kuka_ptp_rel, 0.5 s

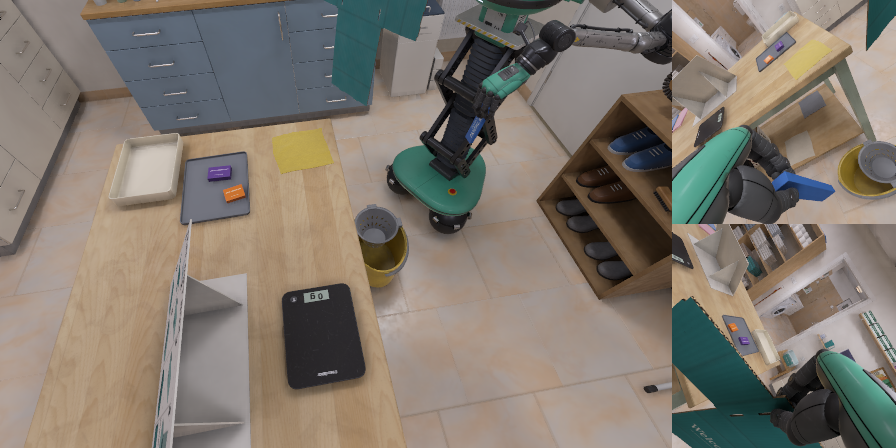R joints 80 24 -52 113 27 -115 42, 500 -92 1277, 30 -30 -91, 95 8 29, 0, tips 15 37 124, 20 49 125, 4 49 125, -12 49 119, -28 48 109. L joints 20 77 -17 120 72 -61 13, 451 296 1058, 0 1 -100, -93 37 0, 8, tips 15 -34 125, 21 -57 126, 4 -56 126, -12 -50 122, -27 -52 109. Torso joints 355. Base. Camera 1242 666 1657, -32 -45 -83, -80 61 -2

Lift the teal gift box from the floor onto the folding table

R: PTP_REL {A1 -0.74, A2 1.49, A3 0.89, A4 0.86, A5 0.52, A6 0.60, A7 -0.31}
R: GRIP(0.3)
R: SET_thumb({thumb_x -1.2, thumb_y -0.2, thumb_z 0.1})
R: SET_index({index_x -0.9, index_y 0.0, index_z -0.1})
R: SET_middle({middle_x 0.2, middle_y 1.1, middle_z 1.3})
L: PTP_REL {A1 1.97, A2 -1.87, A3 -1.06, A4 0.55, A5 -1.82, A6 -2.22, A7 1.00}
L: GRIP(0.0)
L: SET_thumb({thumb_x 0.0, thumb_y 4.7, thumb_z 1.3})
L: SET_index({index_x 0.5, index_y -2.6, index_z 1.5})
L: SET_middle({middle_x -0.1, middle_y -1.2, middle_z 0.7})
SET_base({forward 3.8, left -22.8, turn_left 1.76})
